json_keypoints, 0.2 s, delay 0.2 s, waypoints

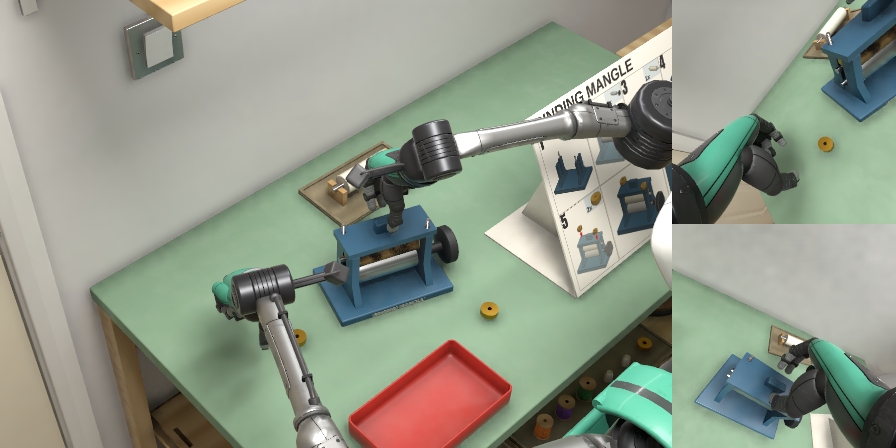R 603 91 973, 0 0 -100, 94 -34 0, 38, tips 15 20 125, 23 73 126, 6 73 125, -10 40 66, -21 39 60. L 619 322 888, 0 0 -100, -92 39 0, 27, tips 15 -18 124, 15 -76 126, 7 -44 74, -10 -41 66, -22 -39 59. Base. Camera -108 850 1967, 52 -49 -70, -68 -74 1
{"right": {"points": [602.8, 90.2, 1093.0, 575.5, 100.5, 973.0, 630.4, 80.7, 973.0], "thumb": [15.3, 20.0, 124.6], "index": [23.2, 73.2, 125.7], "middle": [6.2, 73.5, 125.3], "ring": [-9.8, 40.4, 66.2], "little": [-21.2, 39.3, 59.8]}, "left": {"points": [618.2, 322.0, 1007.7, 597.1, 331.1, 887.6, 639.9, 312.8, 887.8], "thumb": [15.3, -18.0, 124.3], "index": [15.2, -75.7, 125.5], "middle": [6.6, -43.5, 74.5], "ring": [-10.2, -40.6, 66.1], "little": [-21.7, -38.8, 59.5]}, "base": [0.0, 0.0, 0.000]}

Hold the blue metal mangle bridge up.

{"right": {"points": [602.7, 90.1, 1083.0, 576.8, 99.8, 963.0, 629.1, 81.4, 963.1], "thumb": [15.3, 21.9, 124.6], "index": [23.2, 71.0, 125.7], "middle": [6.2, 72.5, 125.3], "ring": [-10.3, 40.4, 66.2], "little": [-21.0, 39.3, 59.2]}, "left": {"points": [617.8, 321.4, 1007.5, 595.9, 330.0, 887.5, 639.5, 312.1, 887.5], "thumb": [15.2, -17.6, 124.0], "index": [15.2, -75.8, 125.5], "middle": [6.6, -43.5, 73.7], "ring": [-10.3, -40.8, 65.7], "little": [-21.5, -38.8, 59.5]}, "base": [0.4, 0.0, 0.000]}
